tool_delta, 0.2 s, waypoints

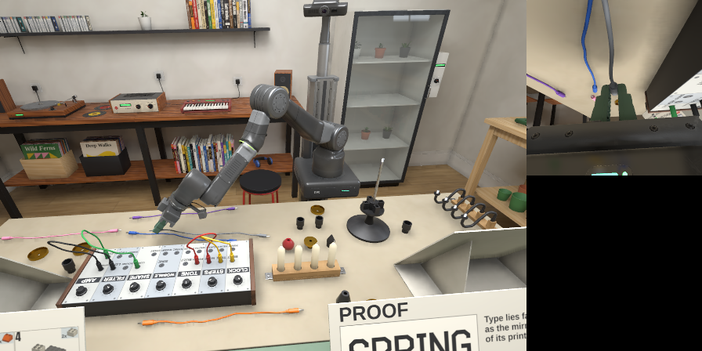R -370 605 724, -66 75 -6, 8 0 -100, 10. Base. Camera 668, -1 49 87, 100 2 0

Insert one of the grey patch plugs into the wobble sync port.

R505496445502505501490 B500500500
